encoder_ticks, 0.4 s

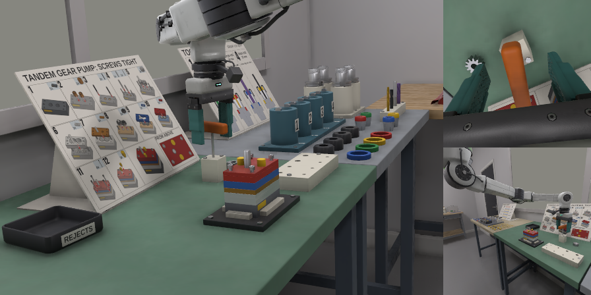R joints 16 74 84 56 -73 -85 -33, 745 -453 940, 1 -1 -100, 62 79 0, 75. Torso joints 496. Base. Camera 612 724 1169, 10 -97 -21, -99 -8 -6
2226,2891,3007,2684,1216,1079,1668,75,496,0,0,2048

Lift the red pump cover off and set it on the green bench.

2126,2926,3020,2863,1179,1021,1768,75,496,0,0,2048
